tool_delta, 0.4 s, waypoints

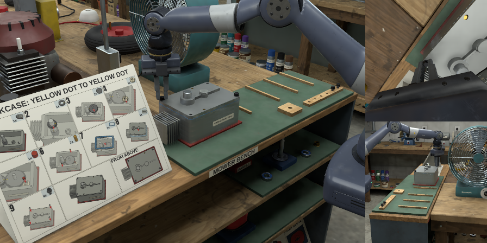R -64 528 1144, 1 100 -1, 99 -1 12, 12. Base. Camera 653, 0 48 88, 100 0 0

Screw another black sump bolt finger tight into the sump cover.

R500500499499500574496 B500500500
